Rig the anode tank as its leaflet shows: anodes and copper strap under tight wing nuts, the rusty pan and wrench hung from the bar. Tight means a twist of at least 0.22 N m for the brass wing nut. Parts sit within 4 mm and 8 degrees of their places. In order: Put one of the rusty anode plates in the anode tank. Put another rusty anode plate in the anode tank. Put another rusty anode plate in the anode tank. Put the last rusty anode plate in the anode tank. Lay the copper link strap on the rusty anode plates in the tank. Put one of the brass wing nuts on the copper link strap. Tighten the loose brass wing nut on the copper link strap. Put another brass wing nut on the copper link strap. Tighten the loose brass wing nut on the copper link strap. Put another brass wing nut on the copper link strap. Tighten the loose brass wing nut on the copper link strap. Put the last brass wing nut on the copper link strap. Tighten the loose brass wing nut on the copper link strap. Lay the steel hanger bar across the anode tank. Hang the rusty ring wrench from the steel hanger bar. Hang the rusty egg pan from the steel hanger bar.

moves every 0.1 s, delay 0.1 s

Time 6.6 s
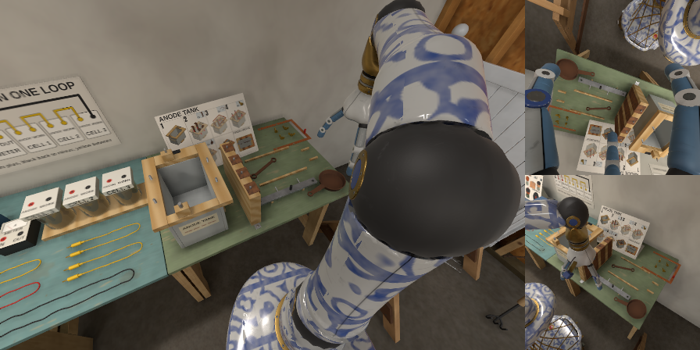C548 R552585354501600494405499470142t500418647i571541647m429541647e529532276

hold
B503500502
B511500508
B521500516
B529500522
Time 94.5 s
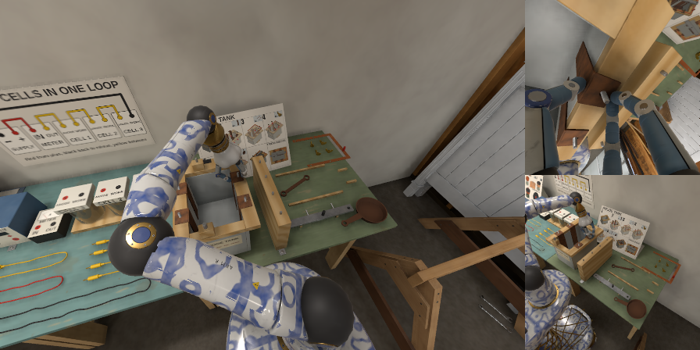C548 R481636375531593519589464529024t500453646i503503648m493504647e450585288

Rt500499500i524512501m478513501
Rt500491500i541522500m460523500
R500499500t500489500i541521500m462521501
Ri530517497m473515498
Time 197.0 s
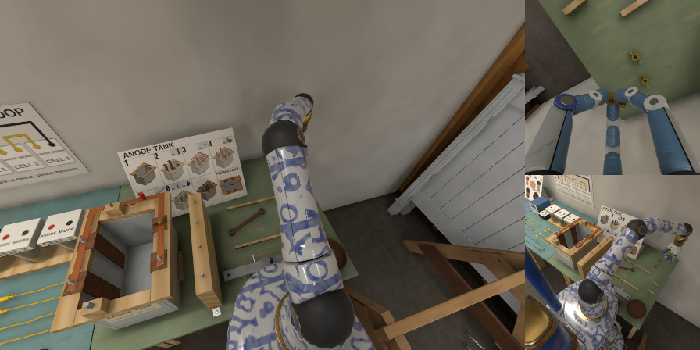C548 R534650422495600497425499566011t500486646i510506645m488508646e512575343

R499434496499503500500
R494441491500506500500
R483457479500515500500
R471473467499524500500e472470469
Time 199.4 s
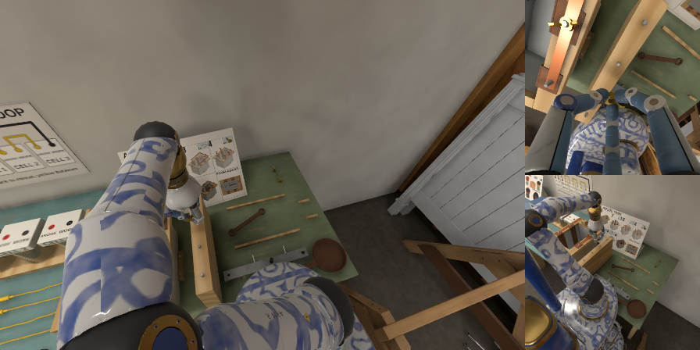C548 R454623324499600506595499531011t500486646i510506645m487507646e477551249

R497500496500477500500
R493500492500455500500
R492500491500444501500
R492500492500442500500i490495495m515488490
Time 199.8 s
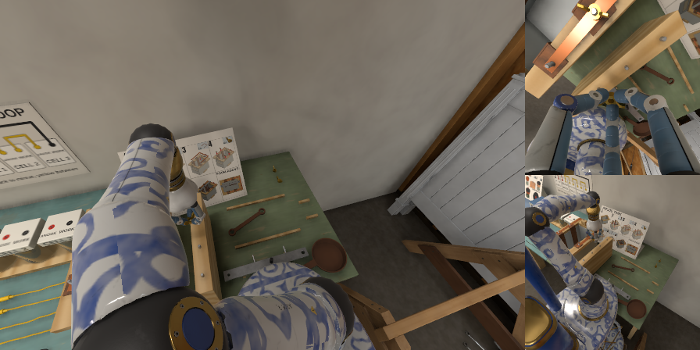C548 R452623323496600505566499575011t500486646i510506645m487507646e485545252

R493500492500441500500
R493500491500441500500e525485517
R493499491500441500500e522487517
R493499492500440500500e520489518
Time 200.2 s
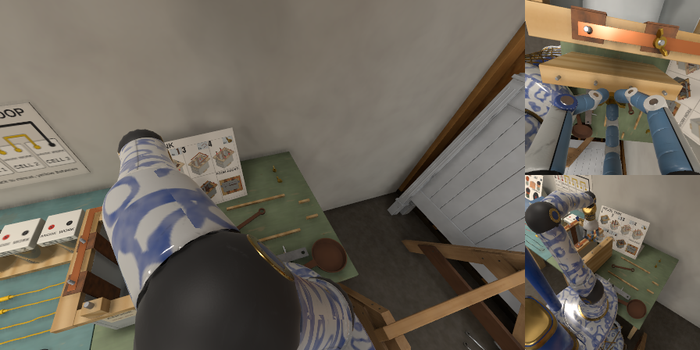C548 R449623321494600500484499599011t500486646i510506645m487507646e496538259

R493500493500440501500e517492517
R493500493500441500500
R492500492500441500500
R492499492500441500500
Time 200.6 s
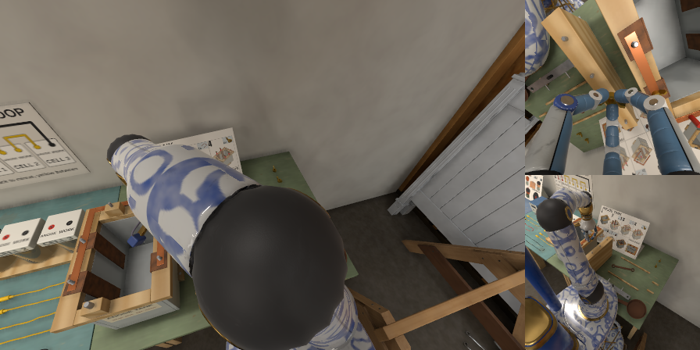C548 R444623318496600496414499551011t500486646i510506645m487507646e502535266

R493499492500441500500
R494500491500441500500e502499504
R493500492500441500500
R493500492500440500500
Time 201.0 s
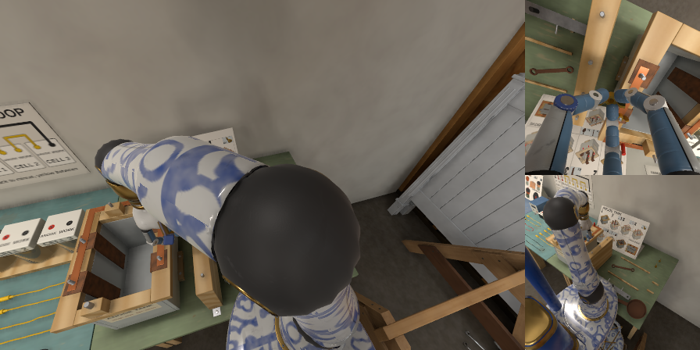C548 R439623314501600494406499466011t500486646i510506645m487507646e504535268

R493500493500440500500
R493499492500441500500
R493499492500441500500
R493499492500440500500e497501500
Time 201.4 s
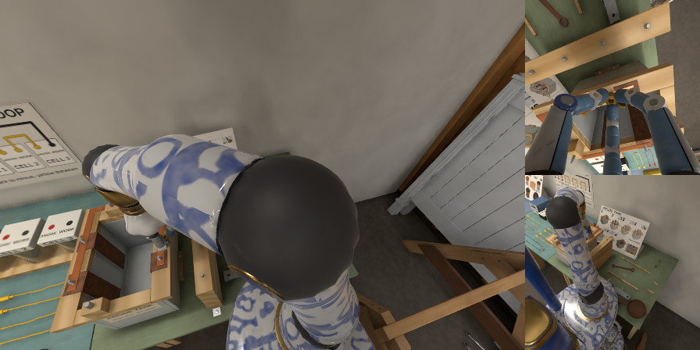C548 R436623309505600497466499406011t500486646i510506645m487507646e504535271

R493500492500440500500t500513493i491494495m515487489
R493501491500441500500
R493500492500442500500
R493500493500445500500
